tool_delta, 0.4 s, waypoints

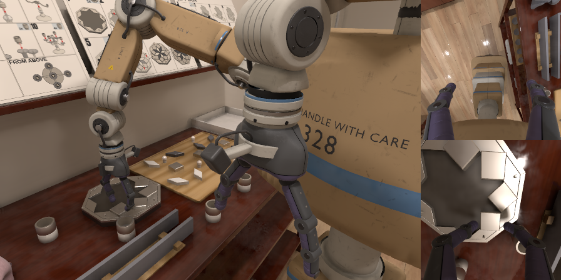R -245 465 632, 0 100 0, 82 0 -57, 46, tips 0 -32 146, 0 31 147. L 66 244 279, 0 100 0, -64 0 77, 126, tips 0 75 146, 0 -74 147. Base. Camera 1276, 0 40 92, 100 -1 0

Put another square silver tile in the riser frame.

R651519475500500505501t500498500i500502500 L500500500500500500500 B500500500
